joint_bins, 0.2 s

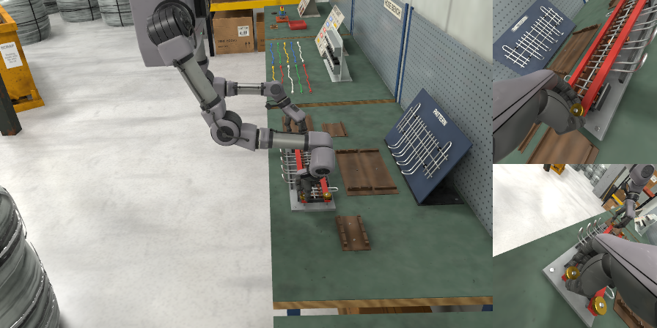R joints 19 4 65 38 -97 -111, 426 -214 59, -1 -1 -100, -33 94 0, 23, tips 14 29 124, 22 67 125, 5 67 125, -11 40 59, -27 38 54. L joints -7 5 93 27 -55 -38, 417 250 59, 0 1 -100, -86 51 0, 23, tips 16 -27 124, 22 -65 126, 5 -65 125, -12 -41 58, -27 -38 54. Torso joints 709. Base. Camera 341 -1437 955, -8 85 -52, 100 5 -7

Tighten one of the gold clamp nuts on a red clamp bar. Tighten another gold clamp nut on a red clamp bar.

100 134 167 139 167 198 22 128 128 128 128 128 128 128 127 128 128 128 128 128 128 128 148 141 110 173 87 50 21 128 128 128 128 128 128 128 128 128 128 128 127 128 128 127 128 128 128 128
